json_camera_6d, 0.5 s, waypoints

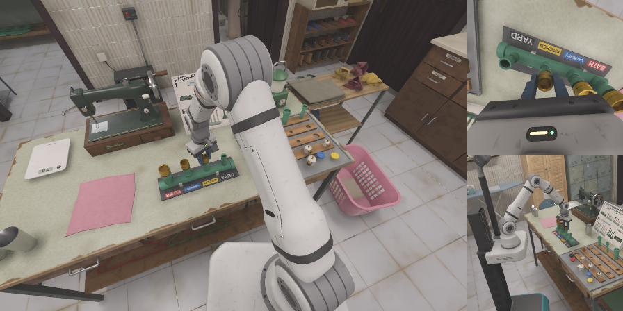R -122 14 854, 0 62 78, -71 55 -44, 32. Camera 805, 0 -62 -78
{"arm": {"position": [-0.122, 0.014, 0.854], "rotation": [0.705, 0.554, -0.443, -0.709, 0.551, -0.441], "gripper": 0.032}}

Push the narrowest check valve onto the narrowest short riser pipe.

{"arm": {"position": [-0.120, 0.005, 0.841], "rotation": [0.705, 0.555, -0.442, -0.709, 0.551, -0.441], "gripper": 0.052}}
